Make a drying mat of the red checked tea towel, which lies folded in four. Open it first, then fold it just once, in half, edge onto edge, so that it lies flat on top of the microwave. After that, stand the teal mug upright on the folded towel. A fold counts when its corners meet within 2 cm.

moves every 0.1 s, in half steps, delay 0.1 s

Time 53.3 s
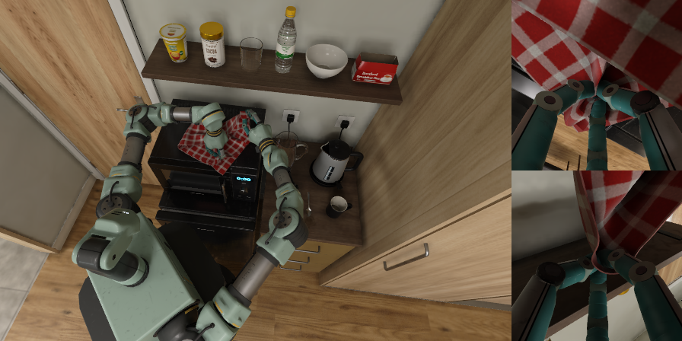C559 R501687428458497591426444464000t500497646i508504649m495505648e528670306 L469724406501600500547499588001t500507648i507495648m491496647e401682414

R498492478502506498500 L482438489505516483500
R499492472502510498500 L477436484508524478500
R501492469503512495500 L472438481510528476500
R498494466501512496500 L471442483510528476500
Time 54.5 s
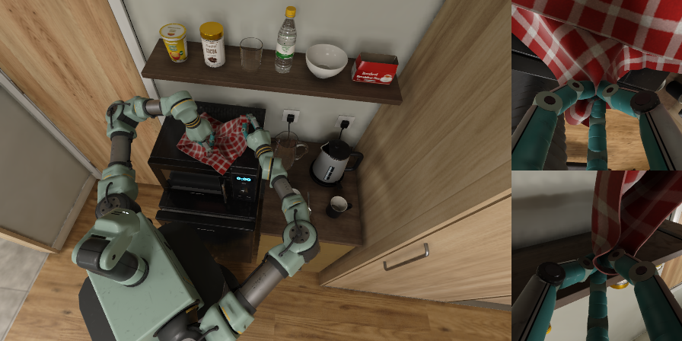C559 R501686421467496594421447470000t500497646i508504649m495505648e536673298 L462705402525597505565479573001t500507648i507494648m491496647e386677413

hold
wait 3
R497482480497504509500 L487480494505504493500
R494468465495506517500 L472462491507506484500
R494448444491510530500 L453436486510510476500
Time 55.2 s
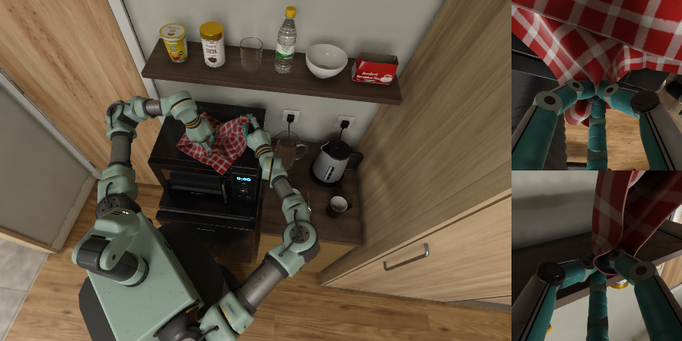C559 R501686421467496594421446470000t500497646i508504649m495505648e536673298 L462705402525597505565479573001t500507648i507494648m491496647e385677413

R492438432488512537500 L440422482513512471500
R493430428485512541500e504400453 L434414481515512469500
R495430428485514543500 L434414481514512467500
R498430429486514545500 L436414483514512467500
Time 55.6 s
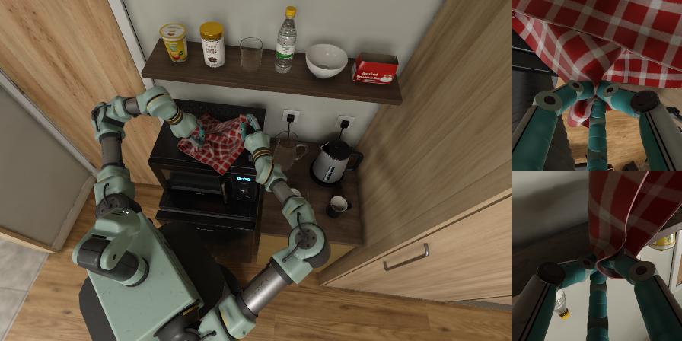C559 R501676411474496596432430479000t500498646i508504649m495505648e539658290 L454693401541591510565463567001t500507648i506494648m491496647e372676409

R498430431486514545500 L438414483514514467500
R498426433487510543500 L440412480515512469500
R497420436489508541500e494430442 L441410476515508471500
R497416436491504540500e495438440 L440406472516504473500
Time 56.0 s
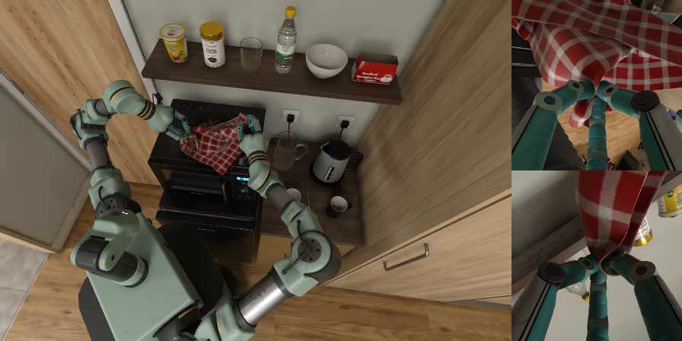C559 R500665400482499598452413490000t500498646i508504649m495505648e538643280 L443679398558580514561446558001t500507648i506494648m491496647e357677402

R497410438494502538500e495444438 L442404470516502475500
R497410440496500537500e497454438 L443404467516500475500
R496408442496500537500 L445404467516498477500
R496408444496498537500 L447404467518498476500
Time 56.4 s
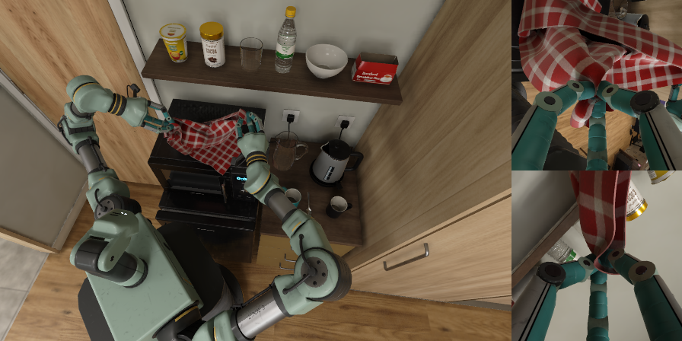C559 R500650390484499599473404495000t500498646i508504649m495505648e537633269 L433662394571568520552431551001t500507648i506494648m491496647e351676398

R496404442496498537500 L447402465518498476500
R498404441496498535500 L449402462518498476500
R496402442496498537500 L451400462518498476500
R496400446496498537500 L457400463518498476500
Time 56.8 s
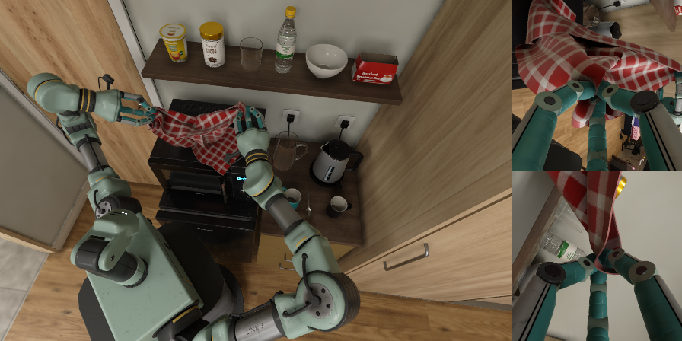C559 R499635381484498599495400497000t500498646i508504649m495505648e536625258 L424646389579555527540420544001t500506647i506494648m491496647e354673400

R495398450497498539500e470458446 L461398464517498479500
R496394454497496539500e465456449 L469398465517498481500
R495392458497494541500e461458454 L473396462517498481500
R495390460497492543500 L477394461519498480500e507432481
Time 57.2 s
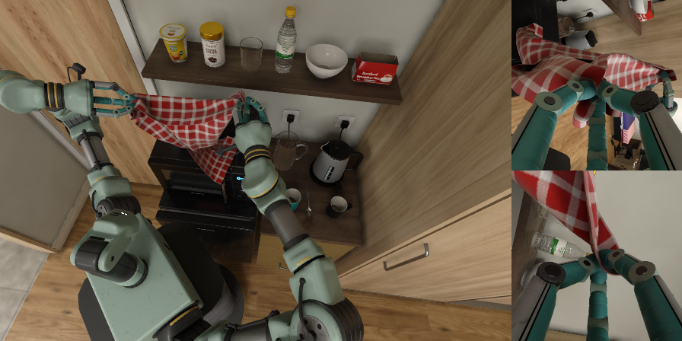C559 R498616372483496598520402500000t500498646i508504649m495505648e529616245 L417626383586539534527411535001t500506647i506494648m491496647e360659400

R497388460497494543500 L479394461519498480500
R497388460497494543500 L479394463519498480500
R495390460497494541500 L481398463519498482500
R494410467496494533500 L484414468516498485500
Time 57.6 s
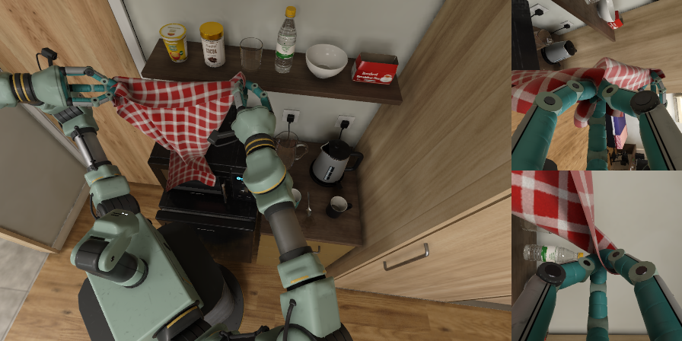C559 R498599366480494598542409503000t500498646i508504649m495505648e523611240 L414610378589527538518405527001t500506647i506493648m491496647e361650397

R495430474498496525500 L488434476512498488500
R499460484499498514500 L493460485
R501480494
hold
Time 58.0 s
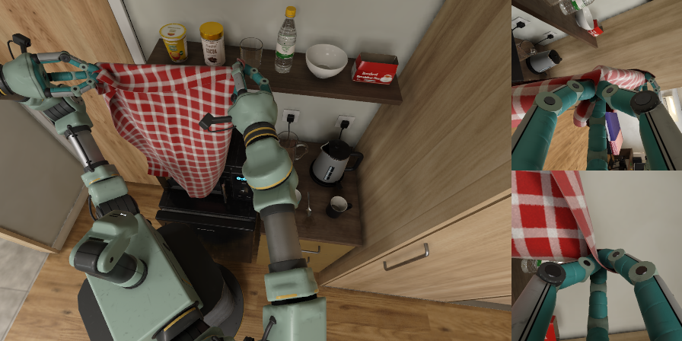C559 R497586362479492597556417505000t500498646i508504649m495505648e515605236 L411598374590518540510403520001t500506647i506493648m491496647e361642393

hold
L499498494502500500500
hold
hold
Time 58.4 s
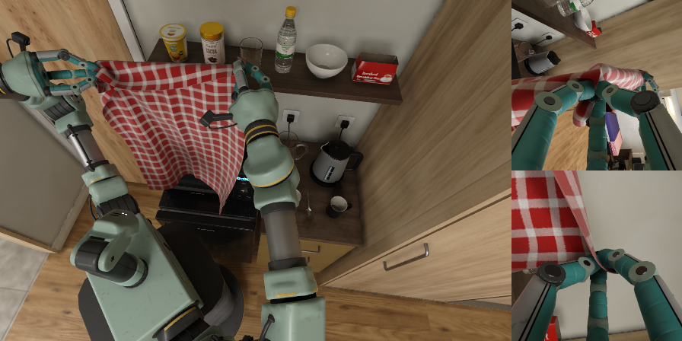C559 R497586363479492597557418506000t500498646i508504649m495505648e514605236 L412597374590517540510402520001t500506647i506493648m491496647e361642393

hold
hold
hold
hold
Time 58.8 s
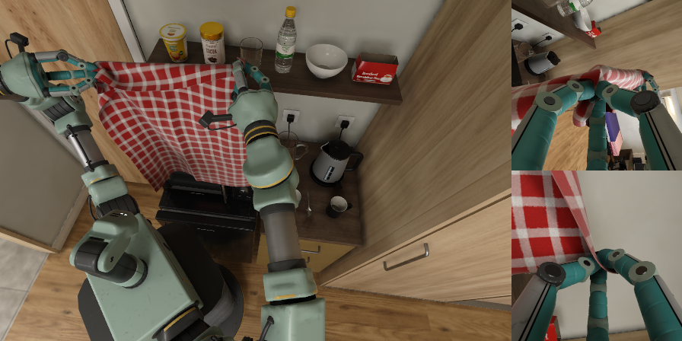C559 R497586362479492597557418506000t500498646i508504649m495505648e514605236 L412597374590517540510402519001t500506647i506493648m491496647e361642393

hold
R499498494
hold
hold
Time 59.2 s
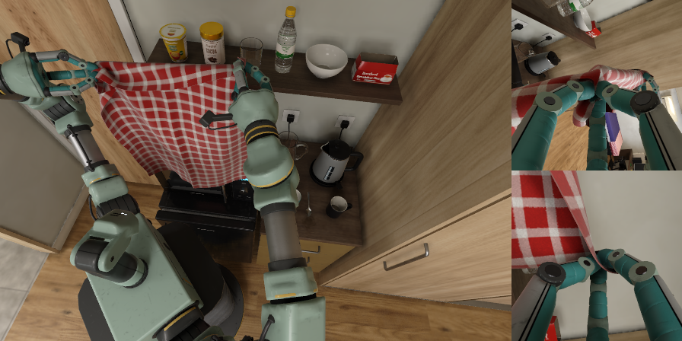C559 R497586362479492597557418506000t500498646i508504649m495505648e514605236 L412597374590517540510402519001t500506647i506493648m491496647e361642393

hold
hold
hold
hold
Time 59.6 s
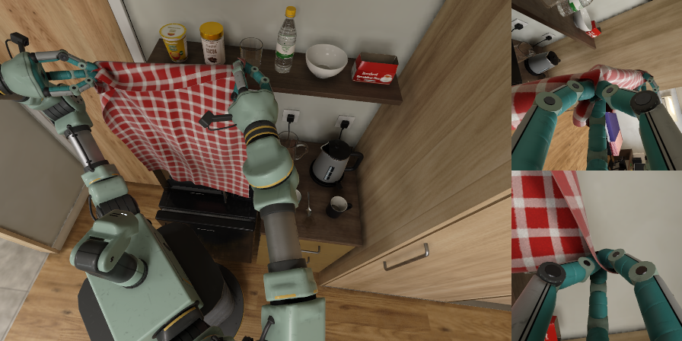C559 R497586362479492597557418506000t500498646i508504649m495505648e514605236 L412597374590517540510402519001t500506647i506493648m491496647e361642393

hold
hold
hold
hold
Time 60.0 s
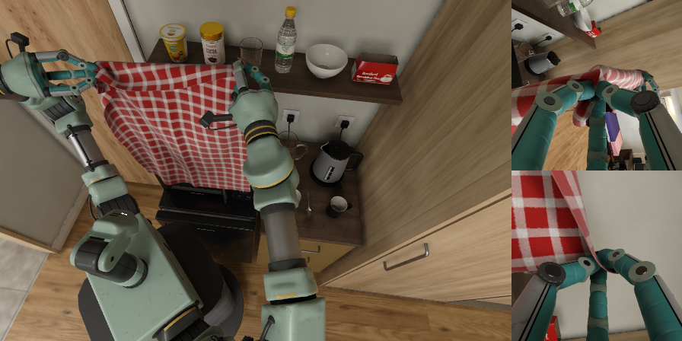C559 R497586362479492597557418506000t500498646i508504649m495505648e514605236 L412597374590517540510402519001t500506647i506493648m491496647e361642393

hold
hold
hold
hold
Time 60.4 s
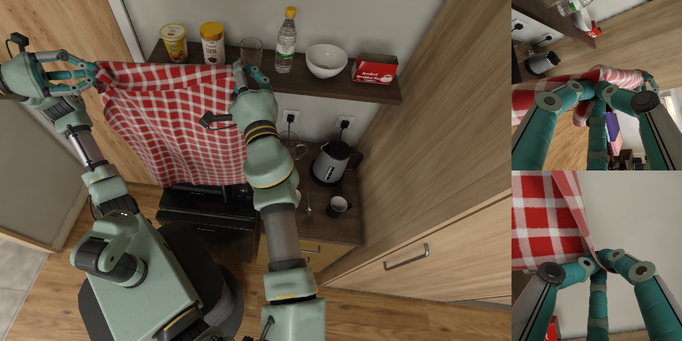C559 R497586362479492597557418506000t500498646i508504649m495505648e514605236 L412597374590517540510402519001t500506647i506493648m491496647e361642393

hold
hold
hold
hold
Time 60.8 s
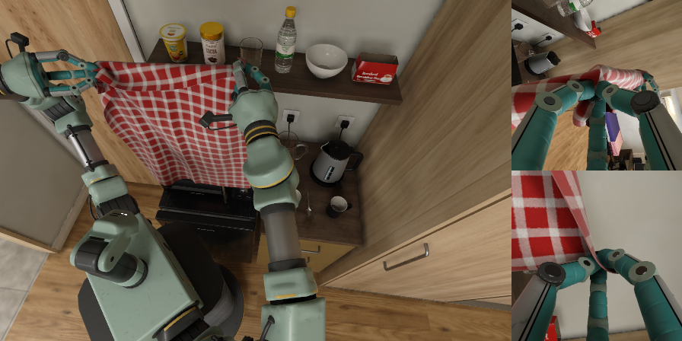C559 R497586362479492597557418506000t500498646i508504649m495505648e514605236 L412597374590517540510402519001t500506647i506493648m491496647e361642393

hold
hold
hold
hold
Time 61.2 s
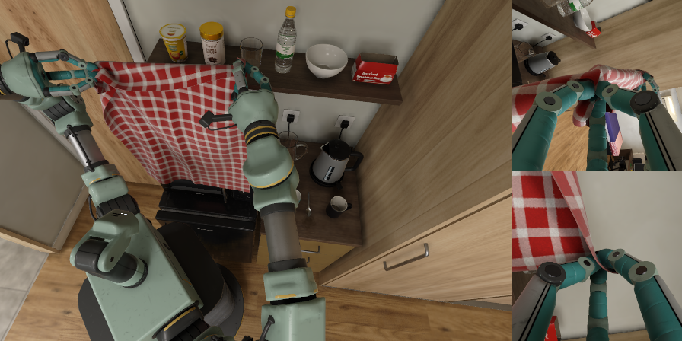C559 R497586362479492597557418506000t500498646i508504649m495505648e514605236 L412597374590517540510402519001t500506647i506493648m491496647e361642393

hold
hold
hold
hold
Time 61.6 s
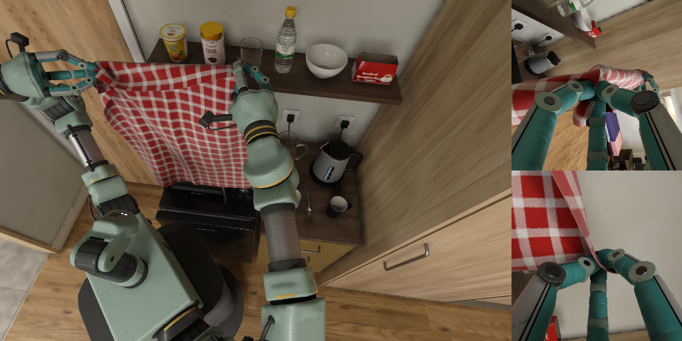C559 R497586362479492597557418506000t500498646i508504649m495505648e514605236 L412597374590517540510402519001t500506647i506493648m491496647e361642393

hold
hold
hold
hold
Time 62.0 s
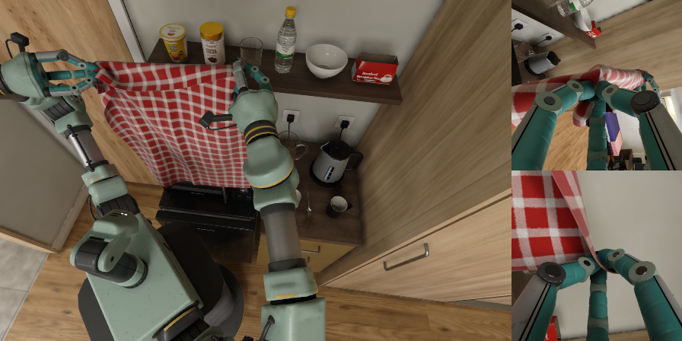C559 R497586362479492597557418506000t500498646i508504649m495505648e514605236 L412597374590517540510402519001t500506647i506493648m491496647e361642393

hold
hold
hold
hold
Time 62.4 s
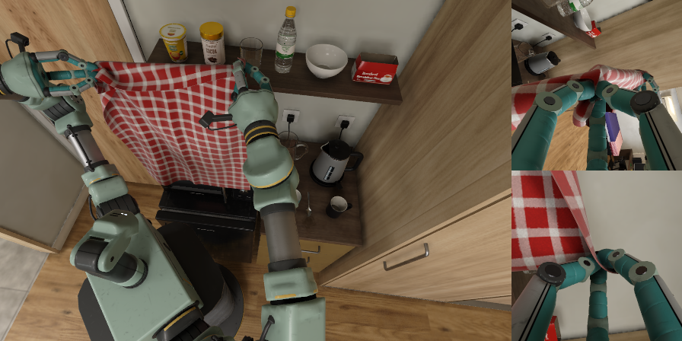C559 R497586362479492597557418506000t500498646i508504649m495505648e514605236 L412597374590517540510402519001t500506647i506493648m491496647e361642393

hold
hold
hold
hold
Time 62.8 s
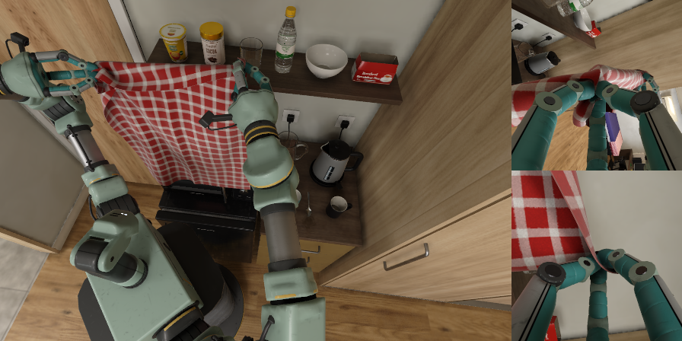C559 R497586362479492597557418506000t500498646i508504649m495505648e514605236 L412597374590517540510402519001t500506647i506493648m491496647e361642393

hold
hold
hold
hold
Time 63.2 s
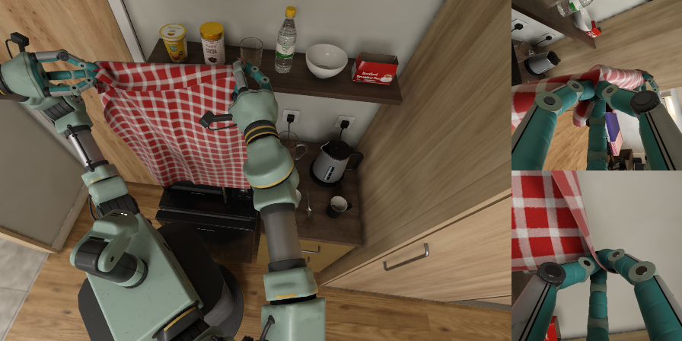C559 R497586362479492597557418506000t500498646i508504649m495505648e514605236 L412597374590517540510402519001t500506647i506493648m491496647e361642393

hold
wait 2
R501506508502500502500 L501504508500498500500
R504514524 L502512522500496500500
R507526541505500503500 L505524540500494500500
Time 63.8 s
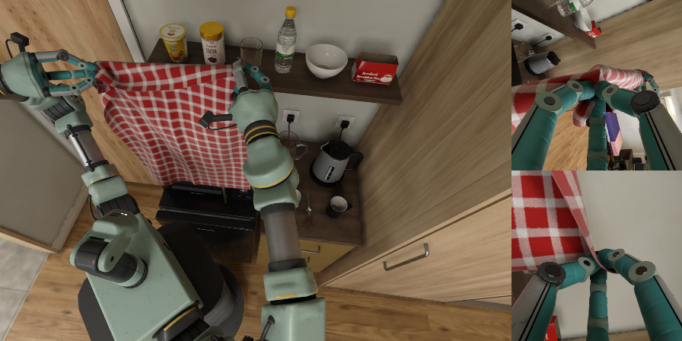C559 R497586362479492597557418505000t500498646i508504649m495505648e515605236 L412598374590517541510402519001t500506647i506493648m491496647e361642393

R510532555507500503500 L505530554500494500500
R511534563509500503500 L507532562500494500500
R512532565508500501500 L507528564502494500500
R509526563506500501500 L509524563502492500500
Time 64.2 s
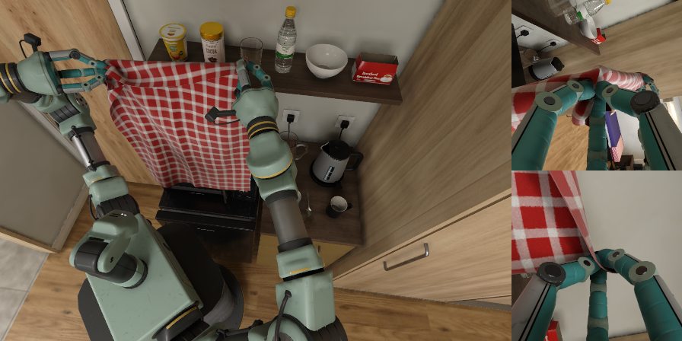C559 R499591371479488597558419503000t500498646i508504649m495505648e523611246 L413603383588517543509402520001t500506647i506493648m491496647e360650396

R509520563 L507518562502492500500
R507514564 L507514562500492500500
R508512566 L506512566500492500500
R508512570 L508512570500492500500
